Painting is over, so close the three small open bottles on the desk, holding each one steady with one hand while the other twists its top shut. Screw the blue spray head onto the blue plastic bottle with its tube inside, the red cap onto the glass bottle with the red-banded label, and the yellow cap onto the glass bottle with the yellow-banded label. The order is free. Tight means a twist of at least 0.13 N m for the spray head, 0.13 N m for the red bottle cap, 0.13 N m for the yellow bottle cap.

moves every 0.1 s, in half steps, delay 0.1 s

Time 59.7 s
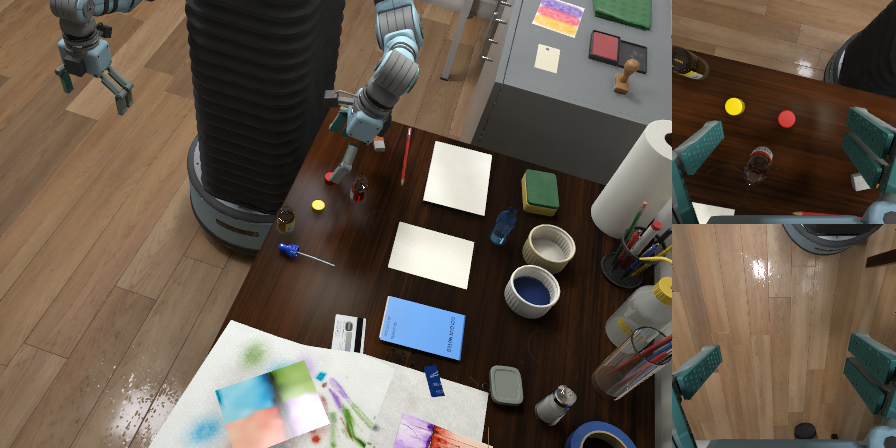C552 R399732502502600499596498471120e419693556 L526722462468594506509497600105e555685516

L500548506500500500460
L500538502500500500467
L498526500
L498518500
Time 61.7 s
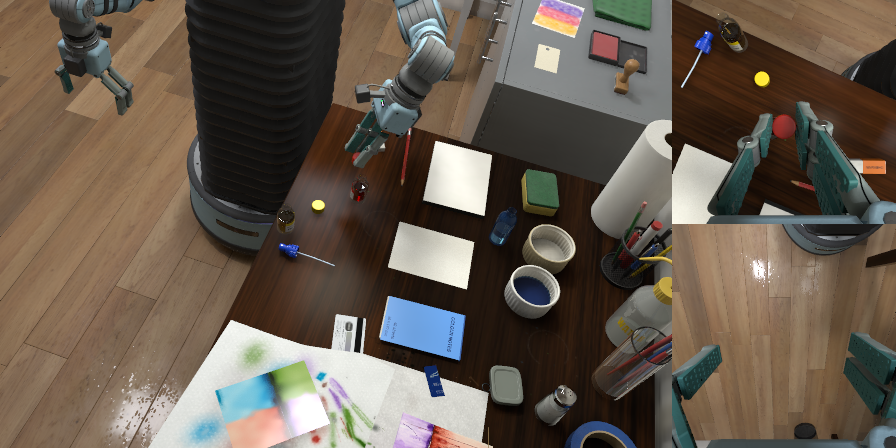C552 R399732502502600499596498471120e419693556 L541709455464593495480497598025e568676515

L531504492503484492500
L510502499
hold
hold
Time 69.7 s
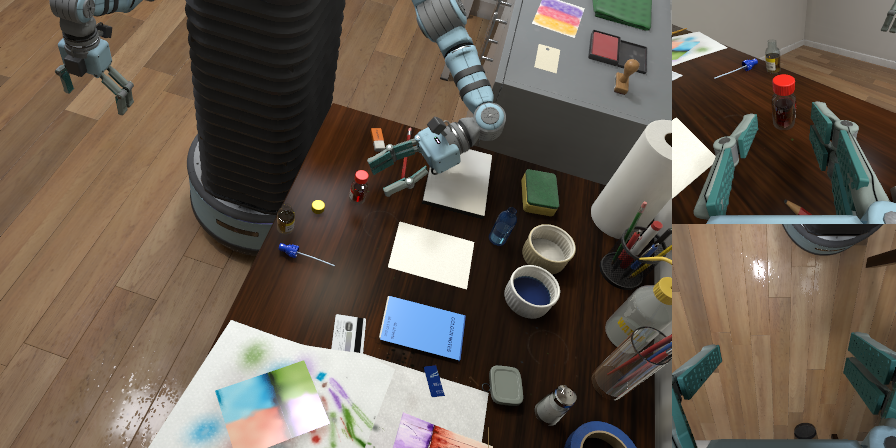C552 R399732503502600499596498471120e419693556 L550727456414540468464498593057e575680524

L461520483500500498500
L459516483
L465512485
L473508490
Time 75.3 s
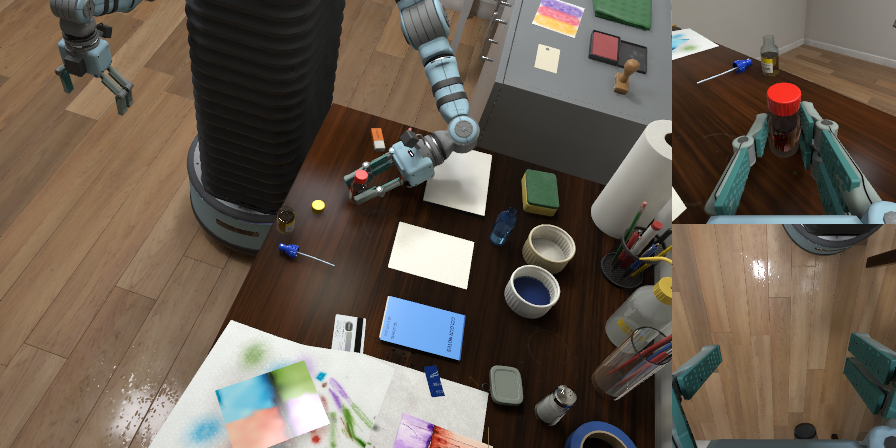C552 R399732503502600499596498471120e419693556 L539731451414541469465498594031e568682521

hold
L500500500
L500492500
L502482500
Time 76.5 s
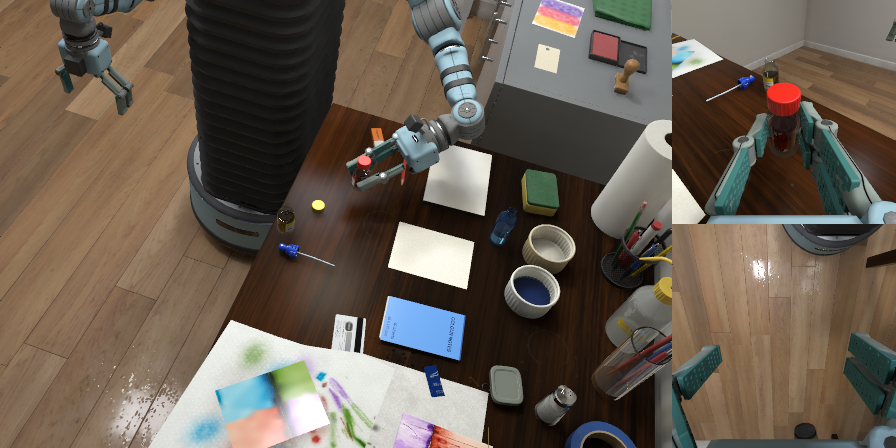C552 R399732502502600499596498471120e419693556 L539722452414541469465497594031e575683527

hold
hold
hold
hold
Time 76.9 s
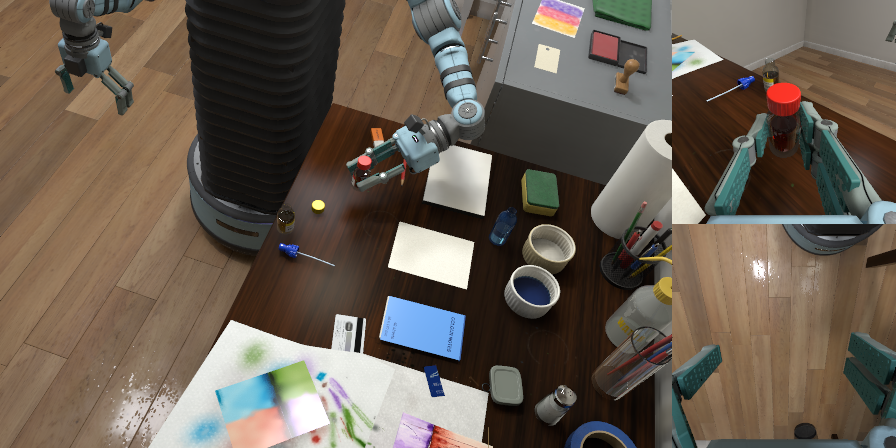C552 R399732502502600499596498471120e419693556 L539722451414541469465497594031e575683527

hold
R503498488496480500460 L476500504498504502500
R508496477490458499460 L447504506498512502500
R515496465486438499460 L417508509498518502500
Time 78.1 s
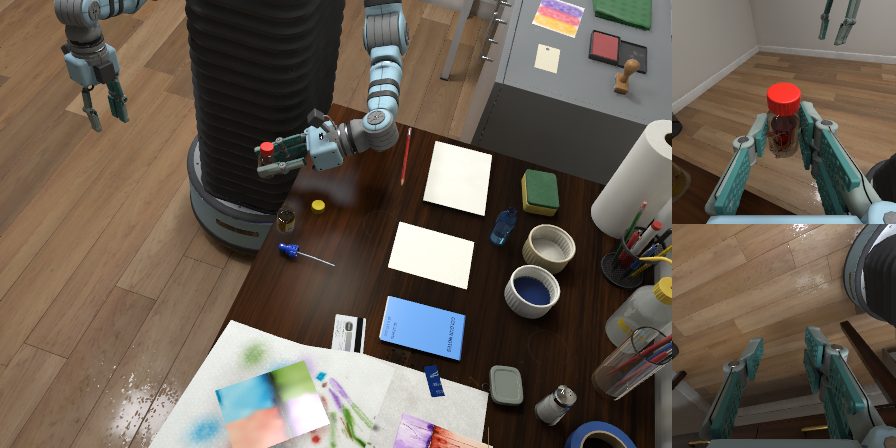C552 R411728483511598486549507587044e423688549 L487729462409542497498504600031e544695524

R529492488492416505500 L395536532497506484500
R531494488490414503500 L397540534499502484500
R531494490490412501500 L401546534501500484500
R529494492488412503500 L403542534503498482500
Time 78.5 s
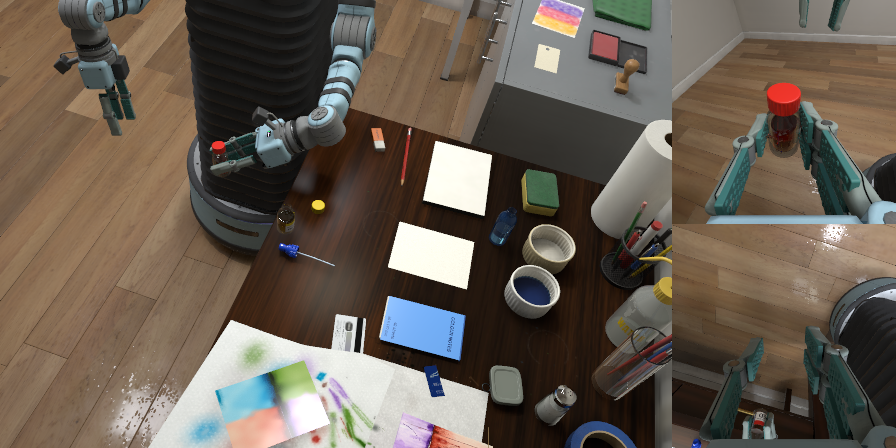C552 R419727480517598489486514598044e425685546 L464738469414552500503505600031e527697527

R529496494488416503500 L407534533503496484500
R529496494488416501500 L411524529501502488500
R527496494486420501500 L420514526501508492500
R522496496488432501500 L436508521500510494500
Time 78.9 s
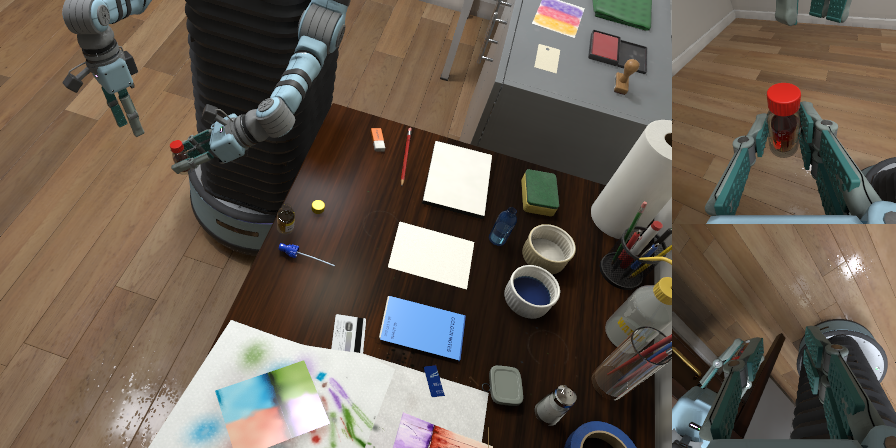C552 R427726479521597492429521568044e427682543 L443744476420560502505503600031e512694528

R516498497490450499500 L456502519498508496500
R510500499494474500500 L479500510498504498500
hold
L500498502
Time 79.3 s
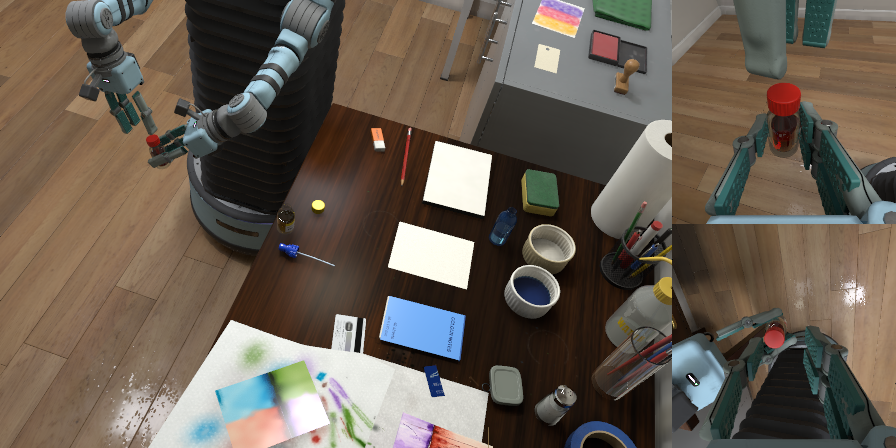C552 R430725479523597493412524541044e427681543 L435745479422562505510504599031e508692528

hold
hold
hold
hold
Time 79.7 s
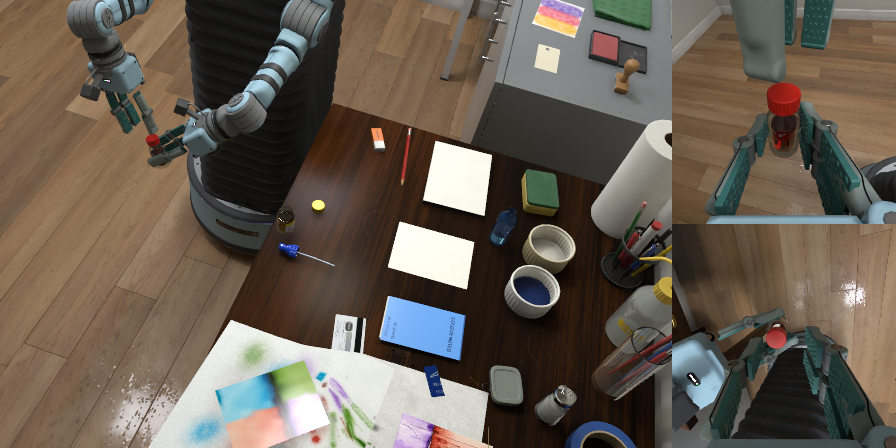C552 R430725479523597493412524541044e427681543 L435745479422562505510504599031e508692528

hold
hold
L500500500
hold
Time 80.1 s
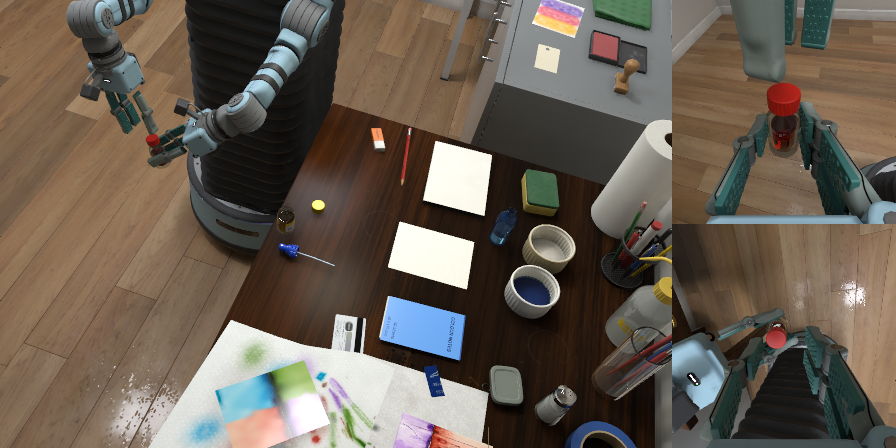C552 R430725479523597493412524541044e427681543 L435745479422562505510504599031e508692528

hold
hold
hold
hold
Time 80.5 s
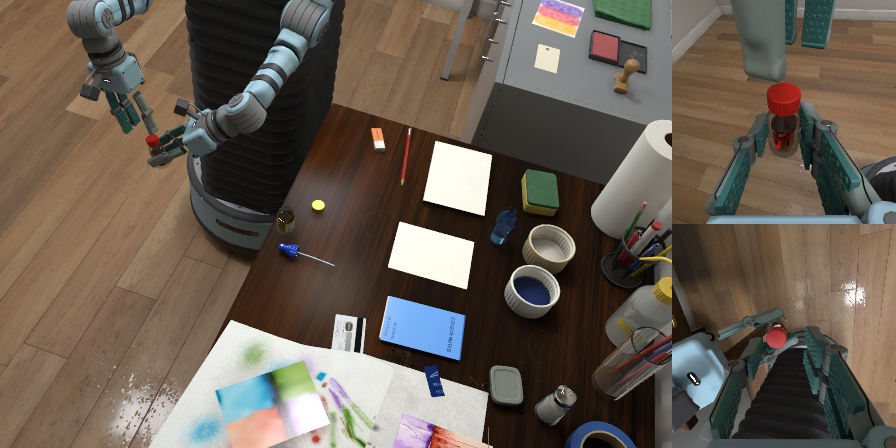C552 R430725479523597493412524541044e427681543 L435745479422562505510504599031e508692528

hold
hold
R502502500
R510512499
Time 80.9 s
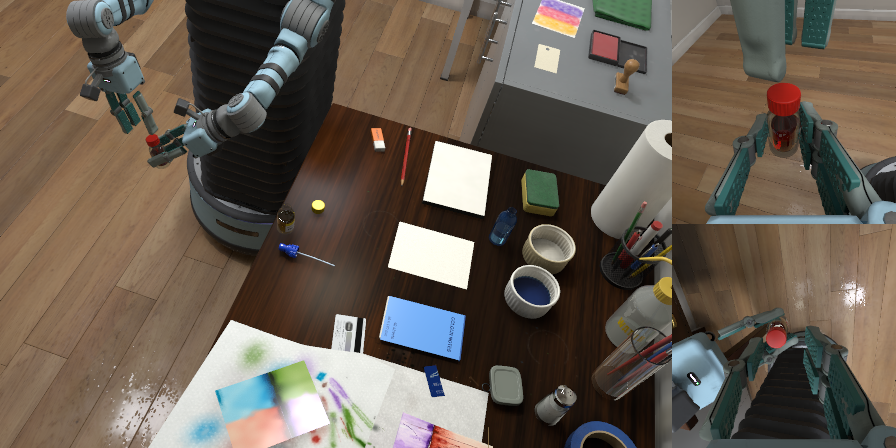C552 R430725479523597493412524541044e427681543 L435745479422562505510504599031e508692528

R518524497
R516532495500500500500
R510530497
R504518498
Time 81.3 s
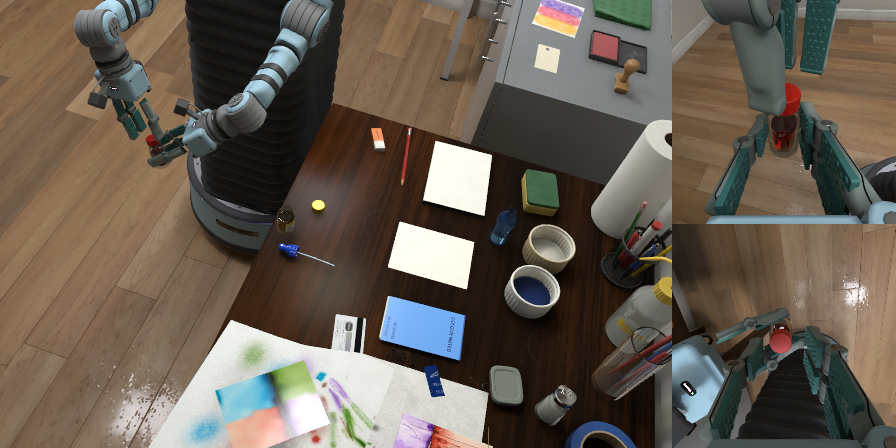C552 R433731478523597494412524541044e429682543 L435745479422562505510504599031e508692528

hold
hold
hold
hold
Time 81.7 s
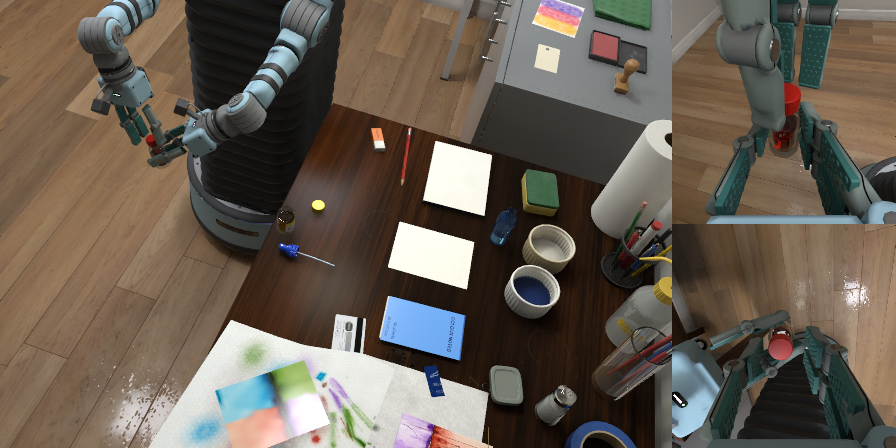C552 R434733478523597494412524541044e429682543 L435745479422562505510504599031e508692528

R500500500500500500460
R500500500500500500460
R500498500500500500460
R498498500500500500471
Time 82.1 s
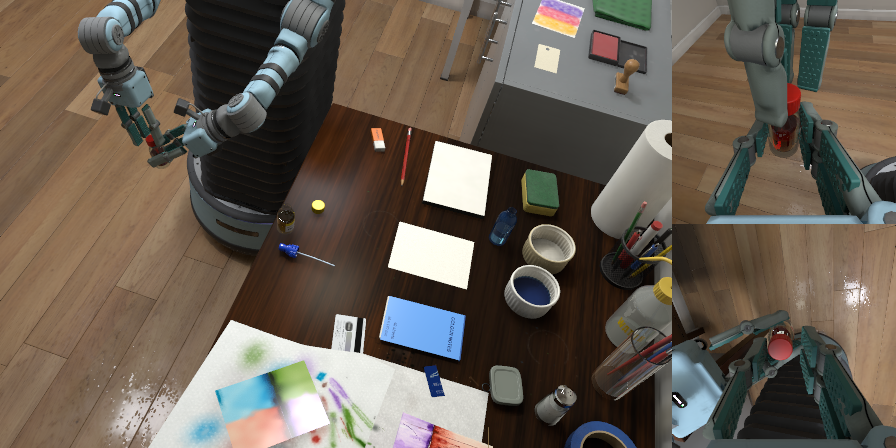C552 R434733478523597493412524541024e429682543 L435745479422562506510504599031e507692528

R498500502 L504498498500500500500
hold
R498500502506524498500
R496500502518566495500
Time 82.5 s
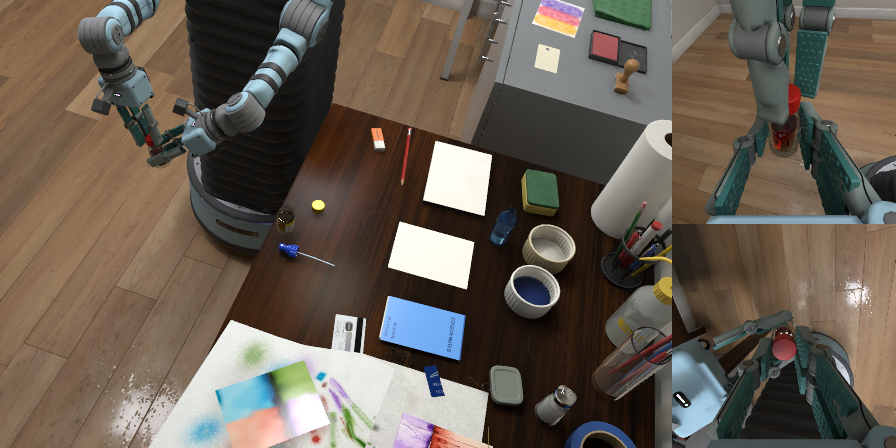C552 R434732478524597493413524544024e429682543 L435745479422562506510504599031e507692528

R498500502525594494500
R498500502527602492500
R498500502529606492500
R498500502529602492500
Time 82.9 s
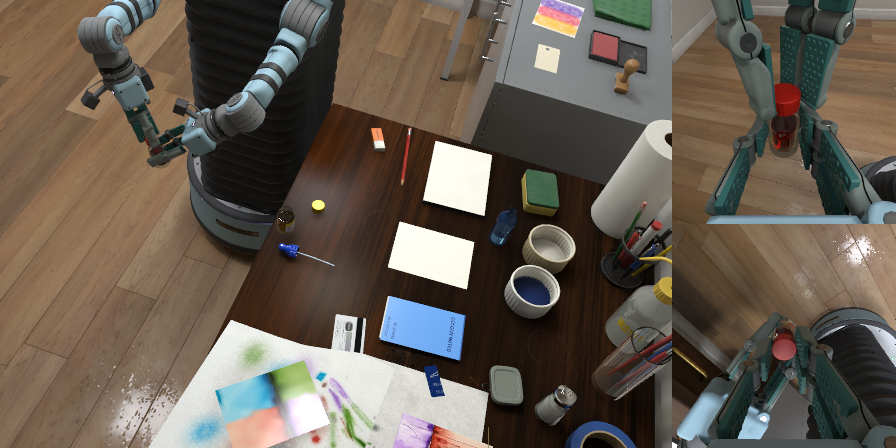C552 R433733477525596493464516592024e429682543 L435745479422562506510504599031e507692528

R498500502527604492500
R498500502529606492500
R498500502529606492500
R498500502529606492500
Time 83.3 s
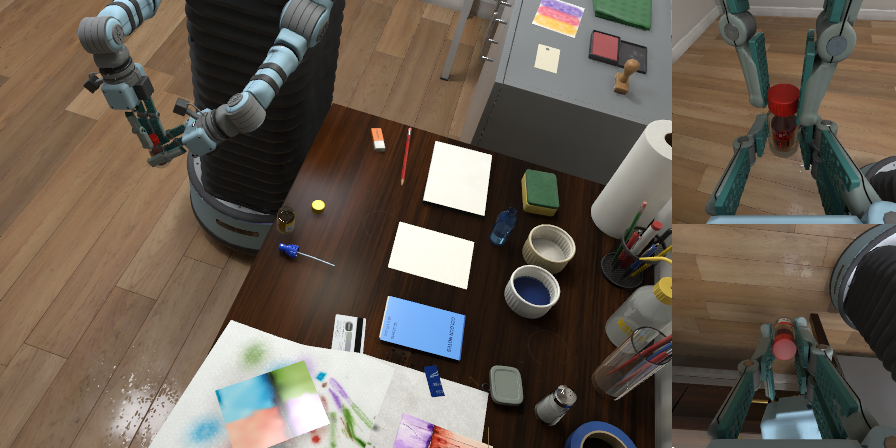C552 R431733477527596493540496592024e429682543 L435745479422562506510504599031e507692527

R498500502529606492500
R498500502527602492500
R498500502527602492500
R498500502529604492500
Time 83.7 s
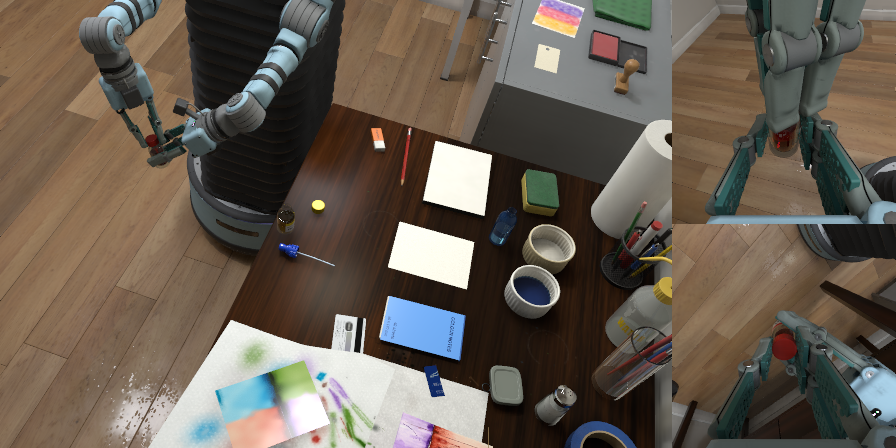C552 R429734478527596491592478534024e430682543 L435745479422562506510504599031e507692527

R500500502529606490500
R500500500527606492500
R498500498527608494500
R500500500527604494500
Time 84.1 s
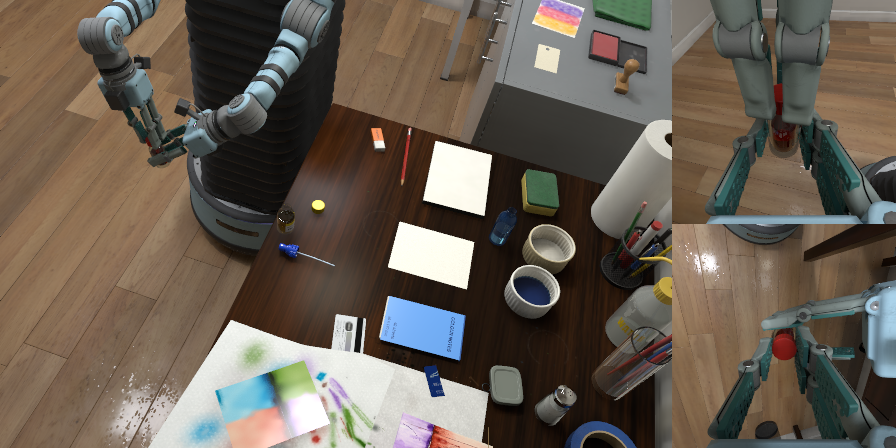C552 R430734481526596490584472454024e429682543 L435745479421561506510504599031e508692527

R500500500527602494500
R500500500527604492500
R500500500527604492500
R500500500527604492500 L500500500500500498500
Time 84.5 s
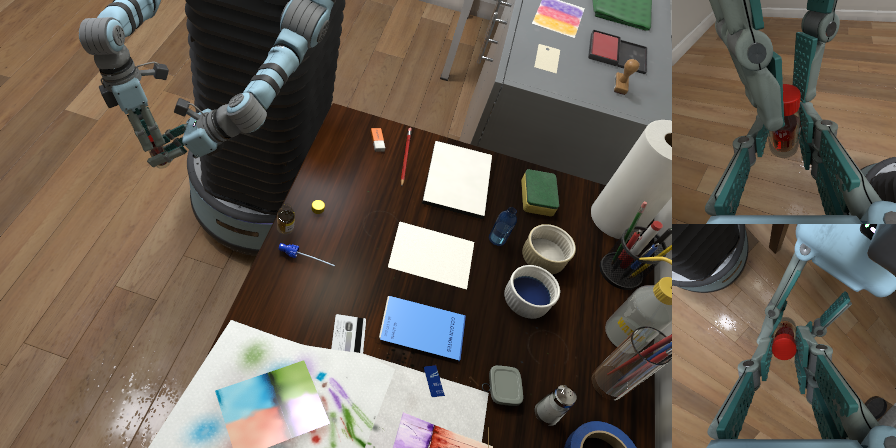C552 R431734482525596490523484404024e429682543 L435745479421562506510504599031e508692527

R500500500527604492500
R500500500527604494500
R500500502527604494500
R500502502527602492500
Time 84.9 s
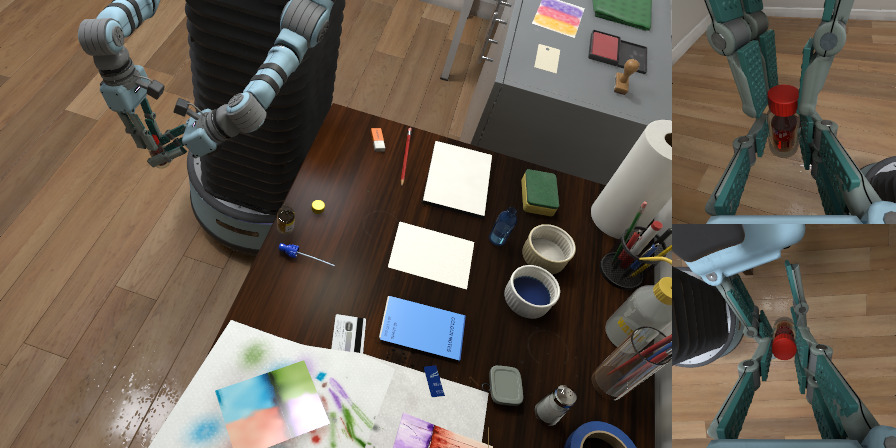C552 R433734481523597491447505415024e429681543 L435745479422562506510504599031e508692527

R500502502527604492500
R500500500527604494500
R500500500520578498500
R500502502508536501500
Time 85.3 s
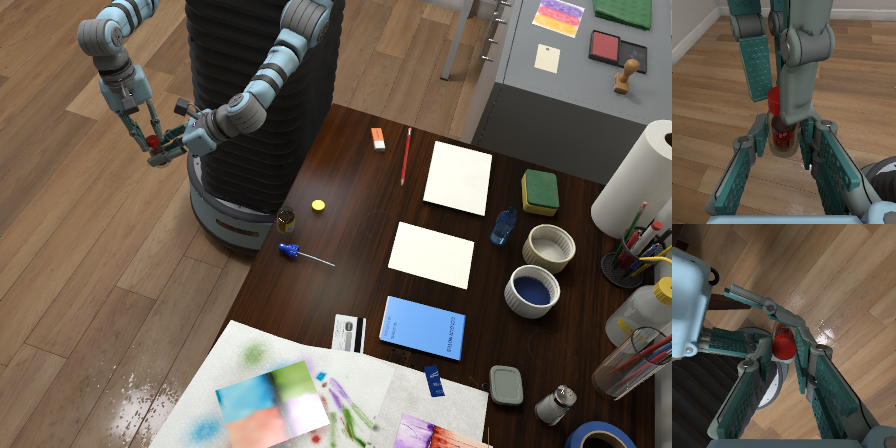C552 R435733480524597493405522478024e429681542 L435745479421561506510504599031e508692528

R500502502
hold
hold
R500500500500500502514
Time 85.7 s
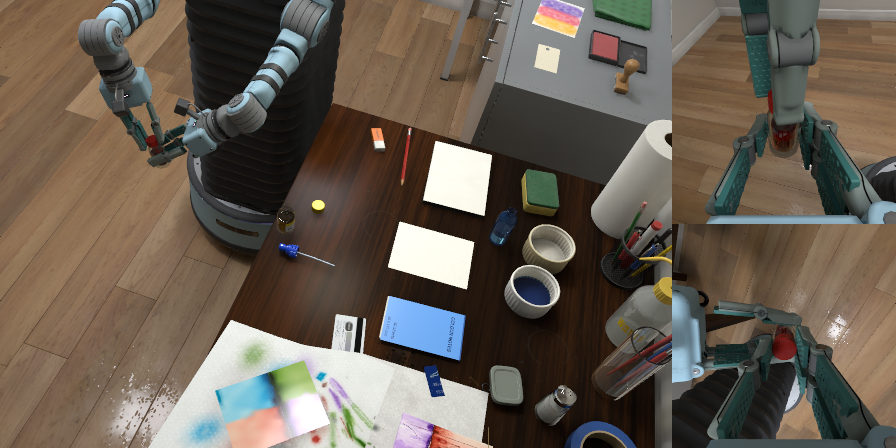C552 R435733480524597493403523487024e429682543 L435745479421561506510504599031e508692528

R500500500500500502511
hold
hold
R500500500498496502500
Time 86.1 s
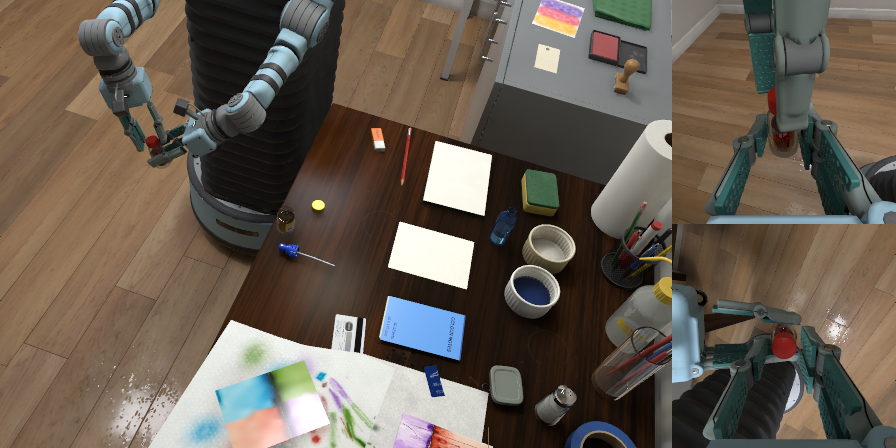C552 R435733480523597493403522487035e429682543 L435745479422562506510504599031e507692527

R502500500492464505500
R502498500481426507500
R500498500477406508500
R498500504475402508500
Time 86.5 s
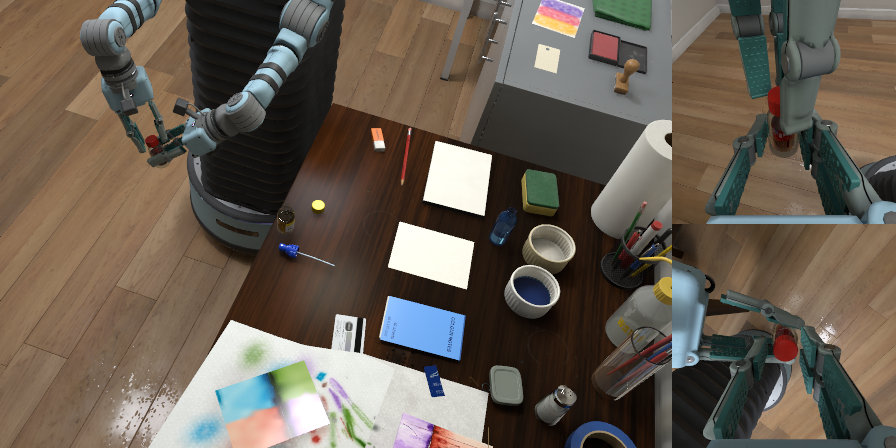C552 R435733480523597491414516452035e430681542 L435745479422562505510504599031e507692528

R495502508477402508500
R491502509477404510500
R487504511479404510500
R489508509479402510500
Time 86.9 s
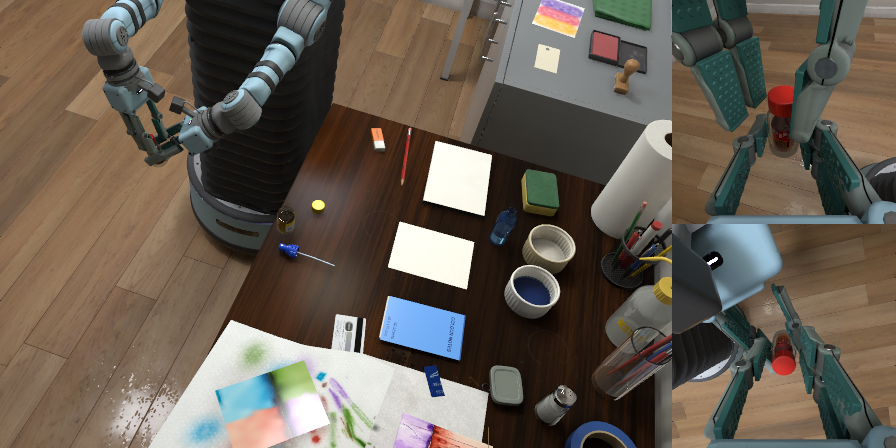C552 R434733481523597489467497406035e430682543 L434746479422563504509505599031e507692528

R500502502475402510500
R500500500475402508500
R500498500477404508500 L500500502
R500498500475404508500
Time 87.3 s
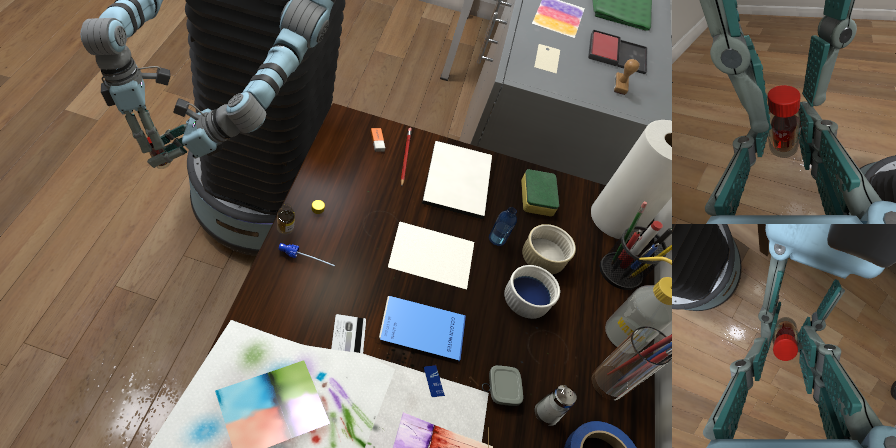C552 R431735482525596490541480411035e430682543 L435745479422562506510504599031e507692527

R500498500475406508500
R500500502477408508500
R500498502486444505500
R500498500496480502500
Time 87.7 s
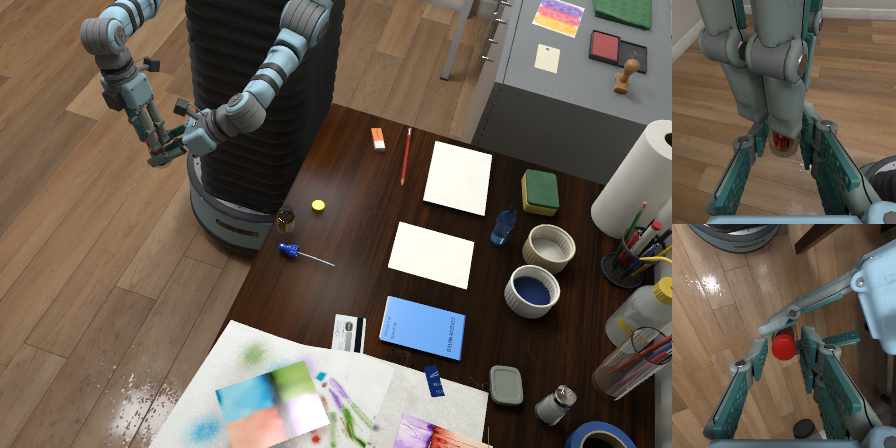C552 R430735481526596490588472460035e430682543 L435745479422562506510504599031e507692528

R500500500
hold
hold
R500500500500502500465
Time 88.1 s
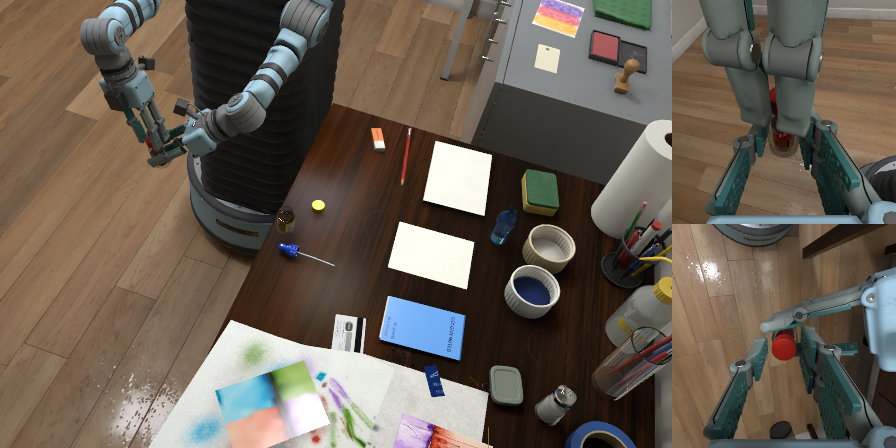C552 R430735481526596491589473464035e430682543 L435745479422562506510504599031e507692528

hold
hold
hold
R500500500504518498500
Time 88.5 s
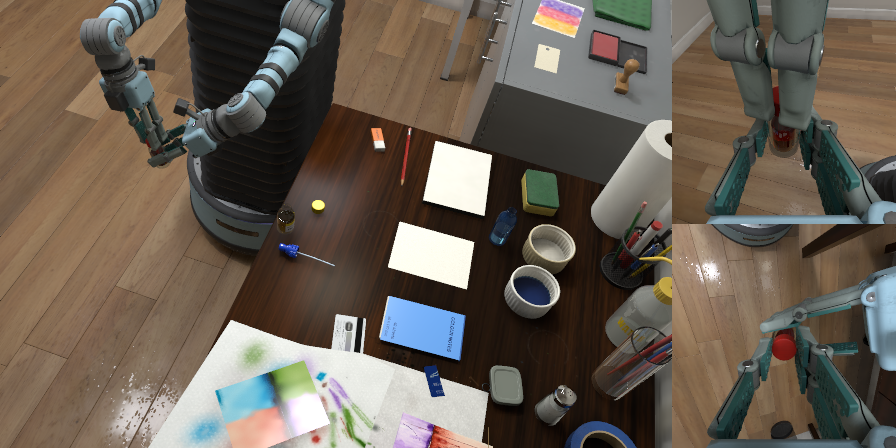C552 R430735481526596490589472463024e430682543 L435745479422562506510504599031e507692527

R500500500514556495500
R502500500521584494500
R502500502523594494500
R502500502521584494500
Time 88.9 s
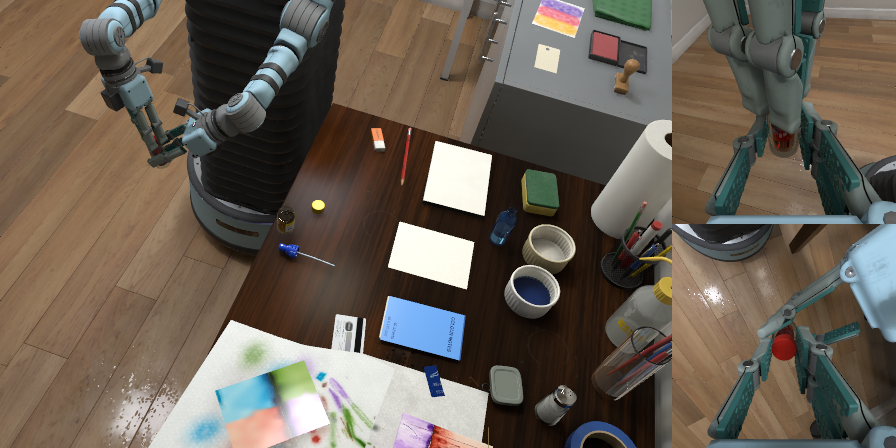C552 R431735482525596490562476425024e430682543 L435745479422562506510504599031e508692528

R500500500519572493500
R500500500514558495500
R498500500512552497500
R498500500512552497500
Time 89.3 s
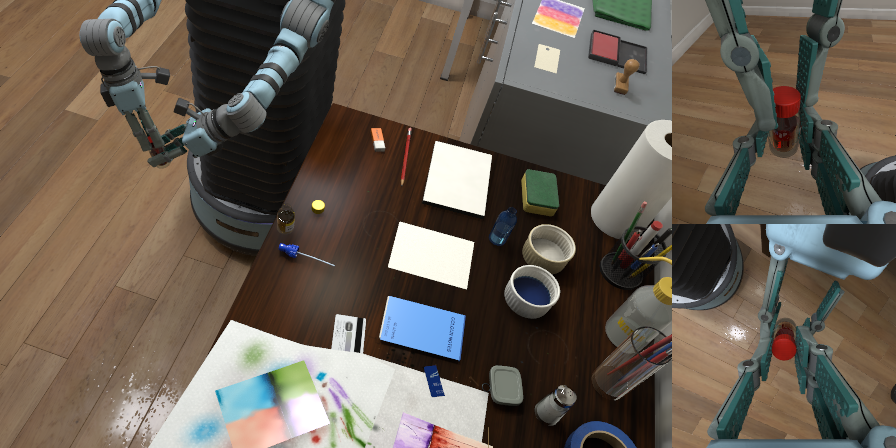C552 R432734482524597490515487402024e430682543 L435745479422562506510504599031e507692528

R500500500512554497500
R500502500512552497500
R500502500512552497500
R498502500512554497500
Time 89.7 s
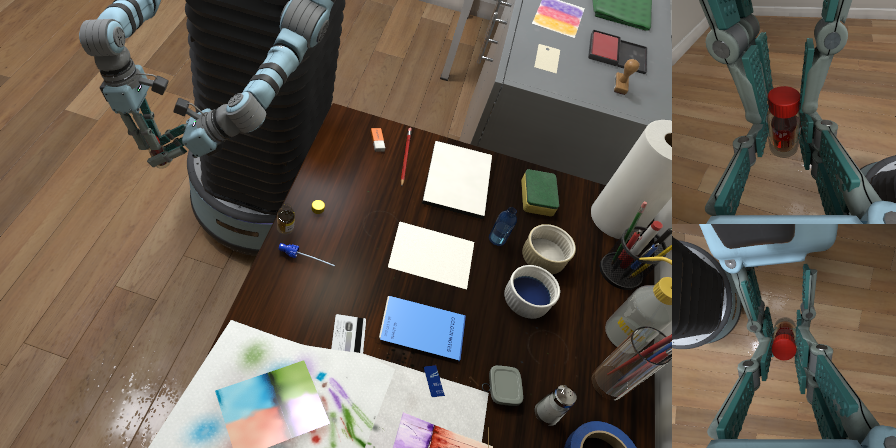C552 R433734482524597491475497403024e429681542 L435745479422562505510504599031e507692528

R498502500512554497500
R500500502512552499500
R500500502512554499500
R500502502512554497500
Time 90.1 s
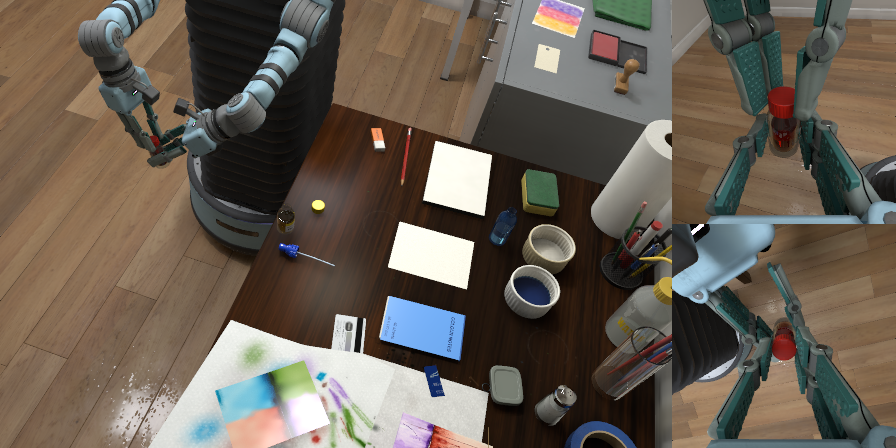C552 R434734481523597491439508421024e429682543 L435745479422562506511504599031e508692528

R500502500512554497500
R500502500510544499500
R500502500506522500500
hold
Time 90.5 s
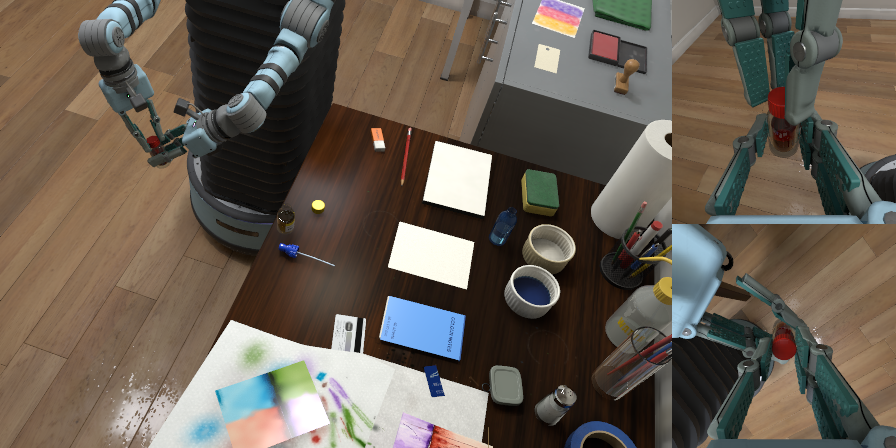C552 R434734481523597492417516446024e429682543 L435746479422562507511504599031e507691527

hold
hold
hold
hold
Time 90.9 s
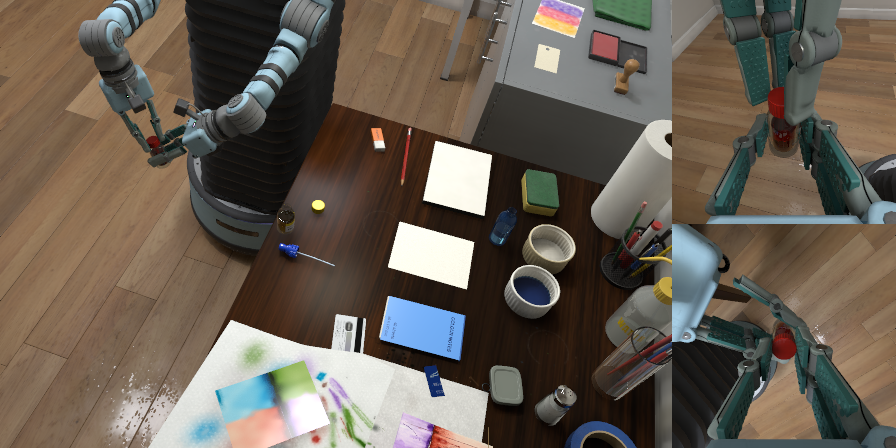C552 R434734481523597492417516447024e429681543 L435745479422562507511503599031e507691527

hold
hold
hold
hold
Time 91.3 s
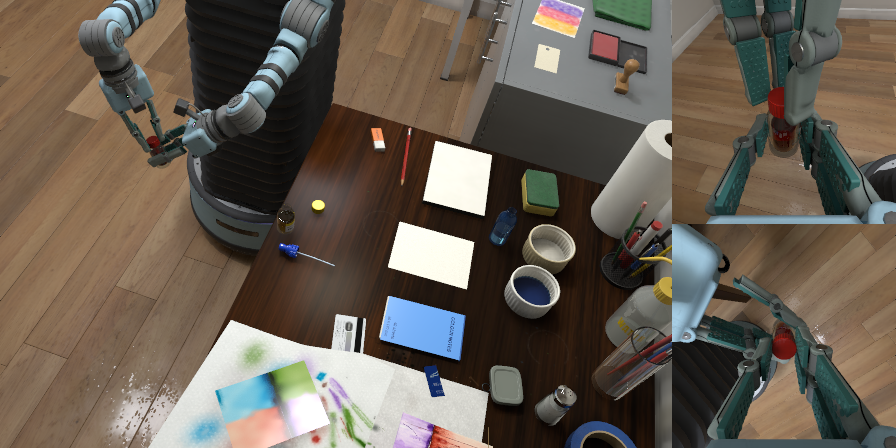C552 R434734481523597492417516447024e429681543 L435745479422562507511503599031e507691527

R500502500500502502520
hold
hold
hold
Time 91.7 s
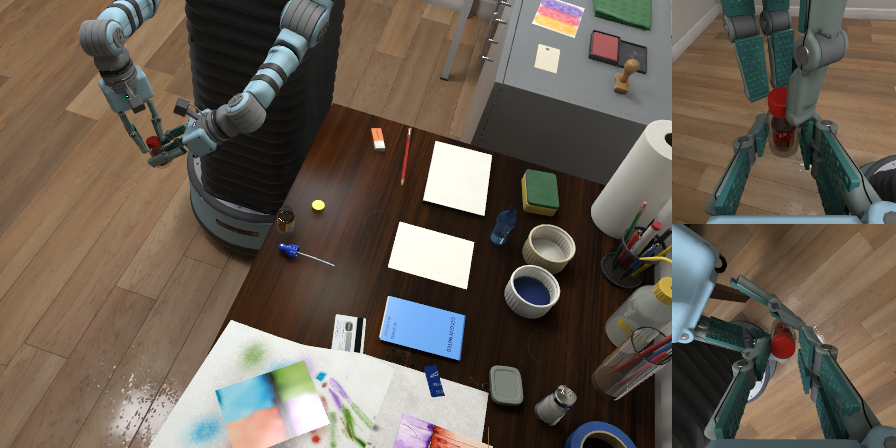C552 R434734481522597492416515448042e429682543 L436745479422562506510504599031e508692528

R500490502
R494470504
R477462510
R457468517
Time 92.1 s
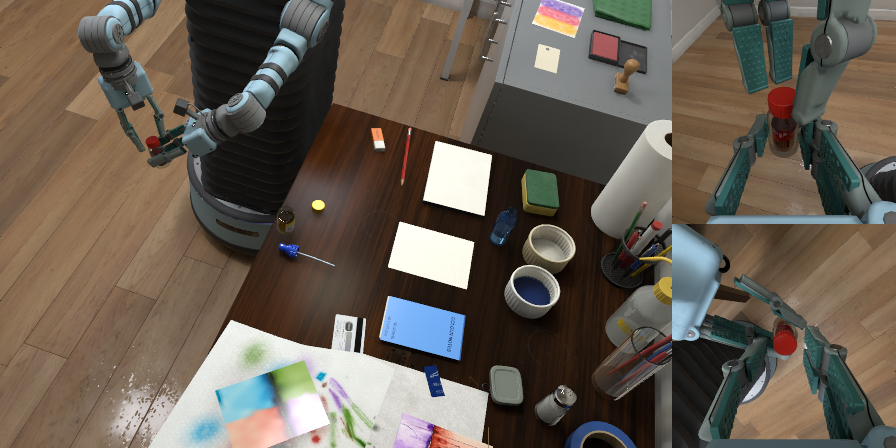C552 R433730481522597492416515448043e429682543 L435745479422562506510504599031e507692527

R444482518 L512500497500498500500
R447492516 L531502492502494502500
R461496513 L553498486502490504500
R481500507 L574492480500488506500
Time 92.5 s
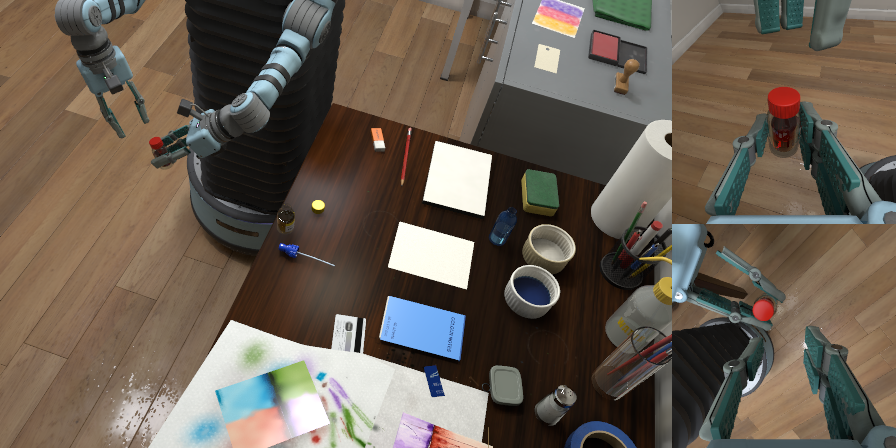C552 R422726485523597491416515448044e421683545 L440745478421562503507503600031e512695530

R498500502 L590480475499492510500
L599466470499500514500
L599456464497504516500
L599452462497504518500
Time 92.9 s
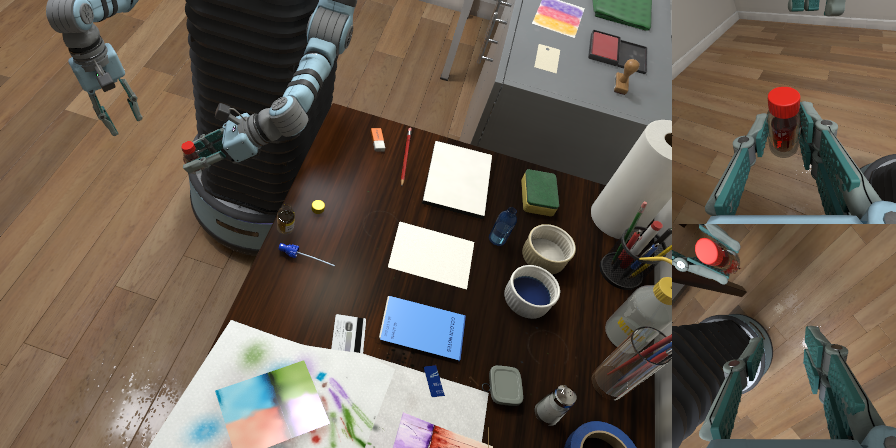C552 R421726485523597492416515448044e421683545 L460740472417556499502504600031e528698529

L599452462499500518500
L605458462501496516500
L607464466503492514500
L611464473505488514500
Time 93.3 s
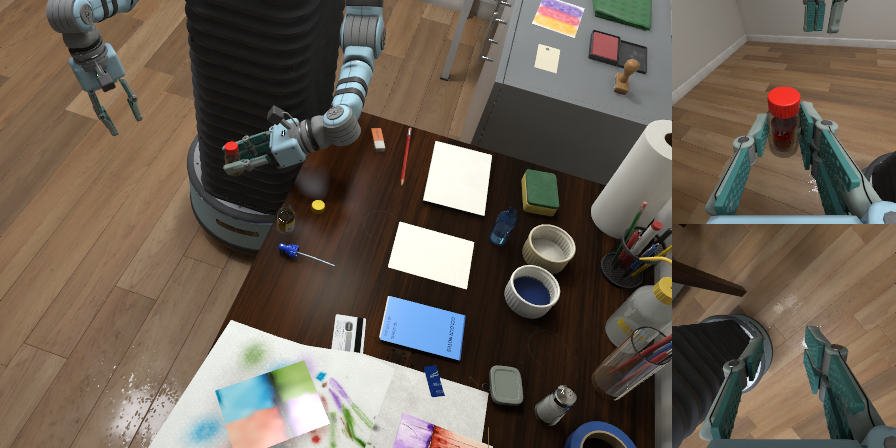C552 R421726485523597492416515448044e421683545 L482730463411546498500505600031e545695524

L610468475505484510500
L614478475506482506500
L616486477506480504500
L620488478504476502500
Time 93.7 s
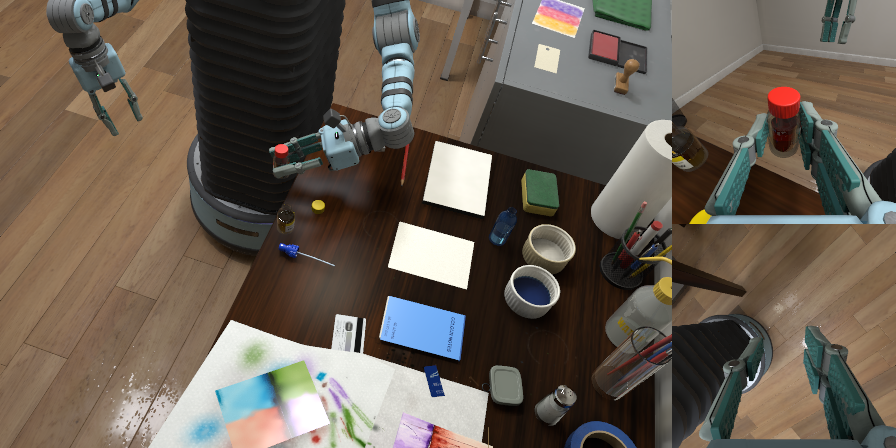C552 R421726485523597492416515448044e421683545 L506724458409540489488500599031e561690525

L616490479504474500500
L612492481502474500500
L598504482502478498500
L569524486500484498500
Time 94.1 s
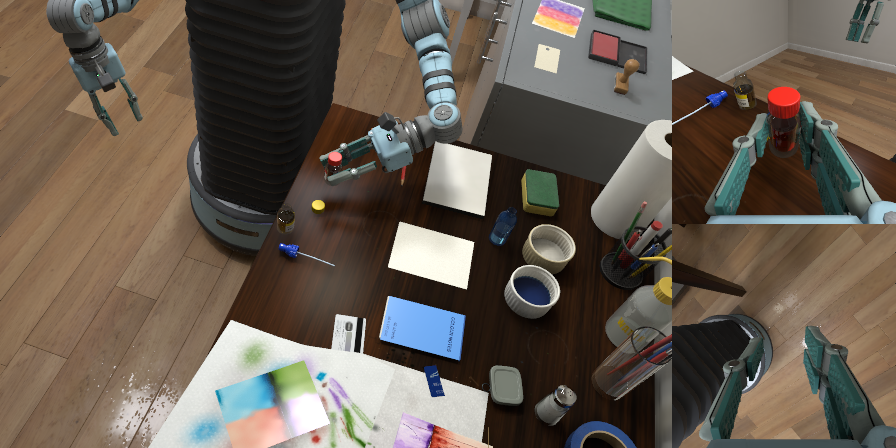C552 R421726485523597492416515448044e421683545 L531722454412540474470498596031e573684527

L539536489500490498500
L519538493500494498500
L504532496
L500522498
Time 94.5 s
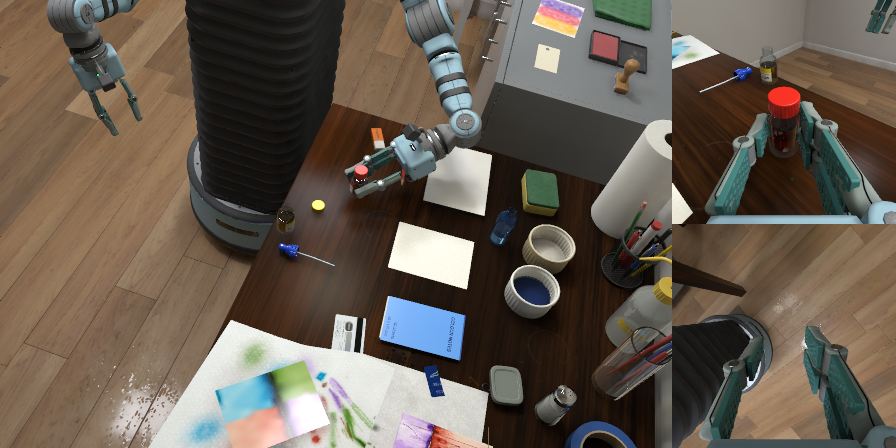C552 R421726485522597492416515448044e421683545 L539729452414540469465498594031e570683523

L500510498
hold
hold
L500500500
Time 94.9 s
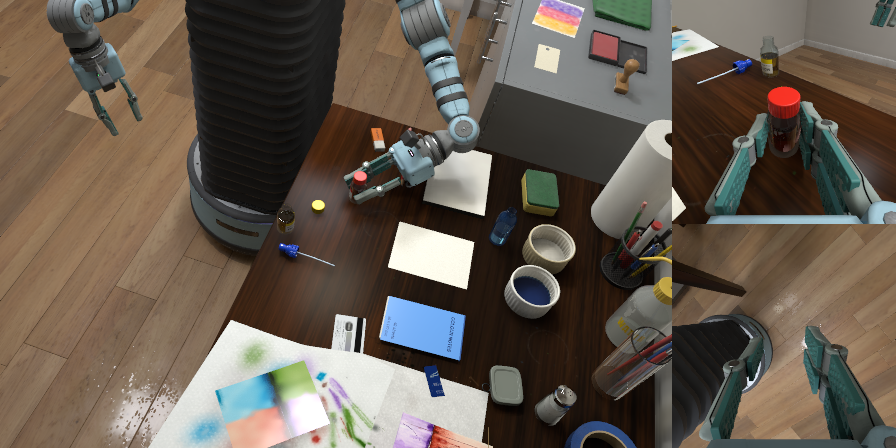C552 R421726485522597492416515448044e421683545 L539731451414541468465498593031e569683521

hold
hold
hold
hold
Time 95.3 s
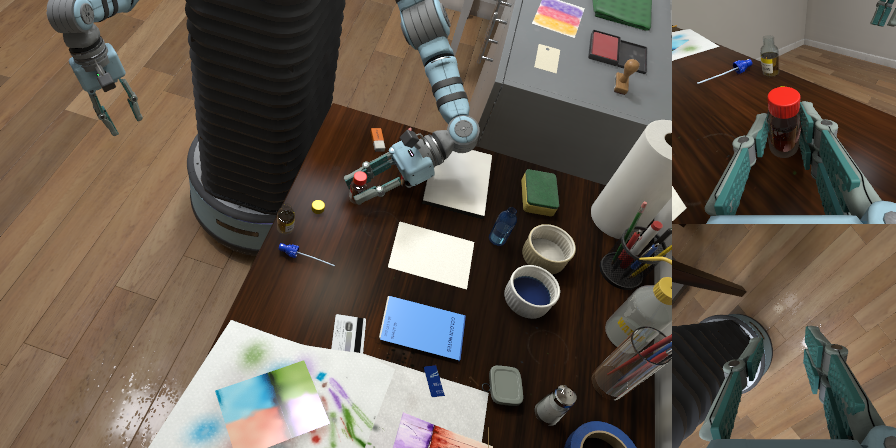C552 R421726485522597492416515448044e421683545 L539731451414541468465498593031e568683521

hold
hold
L500500500500500500525
hold
